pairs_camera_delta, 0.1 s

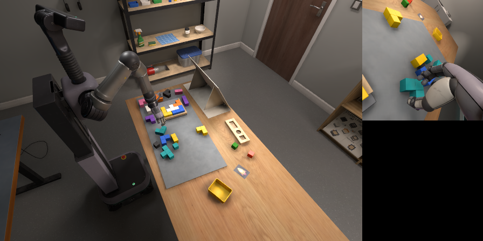R -130 7 1207, 1 65 76, 55 63 -55, 37, tips 12 15 105, 20 64 106, 5 64 105, -8 34 55. Base. Camera 1820, -1 -65 -76

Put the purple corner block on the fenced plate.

position x=-1 y=+0 z=+0 grip=+1 thumb thumb_x=+0 thumb_y=+0 thumb_z=+0 index index_x=+0 index_y=+0 index_z=+0 middle middle_x=+0 middle_y=-1 middle_z=+0 ring ring_x=+0 ring_y=+0 ring_z=+0 | base forward=+0 left=+53 turn_left=-3.4
